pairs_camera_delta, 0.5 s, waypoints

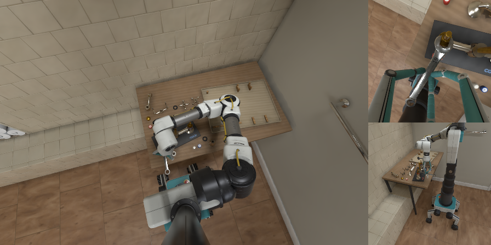R -110 184 998, -13 36 92, 97 -15 19, 11, tips 0 -18 199, 3 8 196, -4 8 196. Base. Camera 1865, 0 -36 -93

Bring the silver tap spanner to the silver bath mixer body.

position x=+23 y=-11 z=+4 rotation rx=-0.1 ry=-5.9 rz=-15.7 grip=+11 thumb thumb_x=+0 thumb_y=+28 thumb_z=-11 index index_x=-19 index_y=-18 index_z=-12 middle middle_x=+21 middle_y=-20 middle_z=-12 | base forward=+0 left=+0 turn_left=+0.0
